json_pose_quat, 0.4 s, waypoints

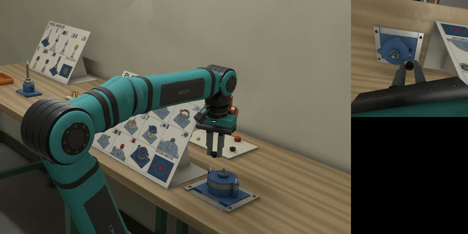R 247 -250 122, 2 -3 -100, 62 78 -1, 21. Base. Camera -1027 165 696, 92 -21 -33, -20 -98 5
{"arm": {"position": [0.247, -0.250, 0.122], "rotation": [0.012, 0.330, 0.944, -0.011], "gripper": 0.021}, "base": [0.000, 0.000, 0.000]}

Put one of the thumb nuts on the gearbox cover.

{"arm": {"position": [0.243, -0.241, 0.099], "rotation": [0.000, 0.332, 0.943, 0.000], "gripper": 0.013}, "base": [0.000, 0.000, 0.001]}
